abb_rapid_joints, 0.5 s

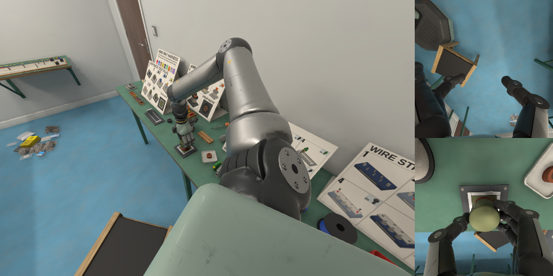R joints -53 121 16 88 -49 19 -46, 481 -550 57, 0 0 -100, -94 35 0, 48, tips 0 -32 145, 23 26 146, 0 34 147, -23 25 146. L joints 123 48 -130 75 -82 26 -26, 579 441 233, -1 -3 -100, 73 68 -3, 66, tips 0 42 141, 23 -102 129, 0 -42 143, -23 -102 129. Torso joints 726. Base. Head -63 43. Camera 93 -74 658, 33 -65 -69, -89 -46 0
T_ROB_R: MoveAbsJ [-53.4,120.6,16.4,87.7,-49.4,19.3,-46.0], vmax, fine, tool0;
T_ROB_R: g_MoveTo 48.0;
T_ROB_R: Set_thumb [0.0,-32.2,144.8];
T_ROB_R: Set_index [23.0,25.9,146.2];
T_ROB_R: Set_middle [0.0,33.5,147.1];
T_ROB_R: Set_ring [-23.0,24.9,145.8];
T_ROB_L: MoveAbsJ [123.3,48.1,-130.1,75.3,-81.6,26.3,-25.6], vmax, fine, tool0;
T_ROB_L: g_MoveTo 66.0;
T_ROB_L: Set_thumb [0.0,42.1,141.1];
T_ROB_L: Set_index [23.0,-102.4,129.0];
T_ROB_L: Set_middle [0.0,-41.6,142.9];
T_ROB_L: Set_ring [-23.0,-102.3,129.4];
Set_torso [726.2];
Set_base [0.0,0.0,0.0];
Set_head [-62.7,43.3];

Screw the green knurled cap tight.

T_ROB_R: MoveAbsJ [-56.6,117.7,23.1,86.4,-54.0,17.0,12.9], vmax, fine, tool0;
T_ROB_R: g_MoveTo 32.8;
T_ROB_R: Set_thumb [0.0,-22.6,142.8];
T_ROB_R: Set_index [23.0,23.0,145.4];
T_ROB_R: Set_middle [0.0,21.7,145.2];
T_ROB_R: Set_ring [-23.0,25.5,146.3];
T_ROB_L: MoveAbsJ [123.1,48.2,-130.1,75.4,-81.4,26.2,-25.5], vmax, fine, tool0;
T_ROB_L: g_MoveTo 65.8;
T_ROB_L: Set_thumb [0.0,42.0,140.8];
T_ROB_L: Set_index [23.0,-101.7,129.6];
T_ROB_L: Set_middle [0.0,-41.5,143.0];
T_ROB_L: Set_ring [-23.0,-102.2,129.4];
Set_torso [728.6];
